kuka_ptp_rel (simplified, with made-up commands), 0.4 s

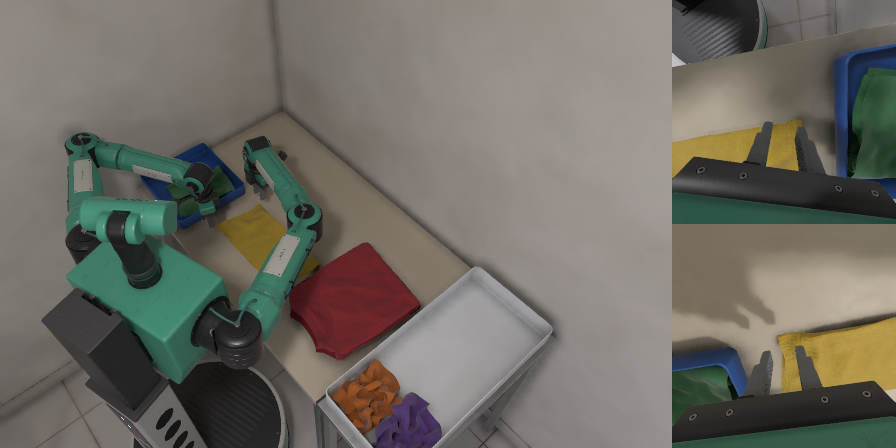R joints 85 -9 -92 53 -88 86 79, 637 158 73, -8 3 -100, -30 -95 -1, 30. L joints 86 54 -93 128 -96 86 36, 445 217 88, 0 0 -100, 61 79 0, 30. Torso joints 603. Base. Camera -299 -758 1543, 52 33 -79, 54 -84 0

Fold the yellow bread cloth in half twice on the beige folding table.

R: PTP_REL {A1 1.21, A2 0.19, A3 0.34, A4 0.72, A5 0.17, A6 0.79, A7 0.57}
L: PTP_REL {A1 3.41, A2 0.14, A3 -1.42, A4 0.42, A5 2.52, A6 -0.18, A7 -7.45}
SET_torso({t1 -13.1})
